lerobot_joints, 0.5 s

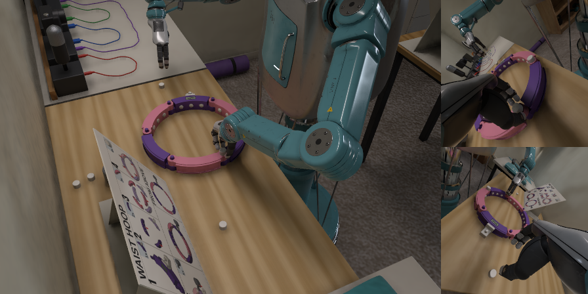R joints 19 44 -11 97 80 -86 -65, 411 -300 126, 0 -1 -100, 17 98 -1, 53, tips 15 13 125, 21 80 125, 4 81 126. L joints 54 53 -94 117 56 -32 -13, 313 115 55, 3 -2 -100, -16 99 -3, 27, tips 15 -26 124, 21 -67 125, 4 -68 126. Torso joints 355. Base. Camera 555 922 897, -20 -68 -70, -96 27 0
{"right_j1.pos": 19.4, "right_j2.pos": 44.2, "right_j3.pos": -11.1, "right_j4.pos": 97.0, "right_j5.pos": 79.8, "right_j6.pos": -85.8, "right_j7.pos": -64.7, "right_grip.pos": 55, "right_thumb_x.pos": 15.2, "right_thumb_y.pos": 12.9, "right_thumb_z.pos": 124.5, "right_index_x.pos": 21.2, "right_index_y.pos": 80.2, "right_index_z.pos": 125.4, "right_middle_x.pos": 4.4, "right_middle_y.pos": 80.7, "right_middle_z.pos": 125.7, "left_j1.pos": 54.3, "left_j2.pos": 52.7, "left_j3.pos": -94.4, "left_j4.pos": 117.1, "left_j5.pos": 55.9, "left_j6.pos": -32.3, "left_j7.pos": -12.9, "left_grip.pos": 28, "left_thumb_x.pos": 14.7, "left_thumb_y.pos": -26.2, "left_thumb_z.pos": 123.7, "left_index_x.pos": 21.4, "left_index_y.pos": -67.4, "left_index_z.pos": 124.9, "left_middle_x.pos": 4.0, "left_middle_y.pos": -68.5, "left_middle_z.pos": 125.5, "t1.pos": 354.5, "forward.pos": 0.0, "left.pos": 0.0, "turn_left.pos": 0.0}

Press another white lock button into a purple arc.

{"right_j1.pos": 19.4, "right_j2.pos": 44.2, "right_j3.pos": -11.2, "right_j4.pos": 97.1, "right_j5.pos": 79.8, "right_j6.pos": -85.8, "right_j7.pos": -64.7, "right_grip.pos": 55, "right_thumb_x.pos": 15.2, "right_thumb_y.pos": 12.9, "right_thumb_z.pos": 124.5, "right_index_x.pos": 21.1, "right_index_y.pos": 80.4, "right_index_z.pos": 125.4, "right_middle_x.pos": 4.4, "right_middle_y.pos": 80.8, "right_middle_z.pos": 125.7, "left_j1.pos": 56.4, "left_j2.pos": 56.7, "left_j3.pos": -93.3, "left_j4.pos": 120.8, "left_j5.pos": 58.5, "left_j6.pos": -33.6, "left_j7.pos": -12.8, "left_grip.pos": 35, "left_thumb_x.pos": 15.5, "left_thumb_y.pos": -22.4, "left_thumb_z.pos": 124.4, "left_index_x.pos": 21.4, "left_index_y.pos": -71.1, "left_index_z.pos": 125.9, "left_middle_x.pos": 4.0, "left_middle_y.pos": -71.6, "left_middle_z.pos": 125.5, "t1.pos": 354.6, "forward.pos": 0.0, "left.pos": 0.0, "turn_left.pos": 0.0}
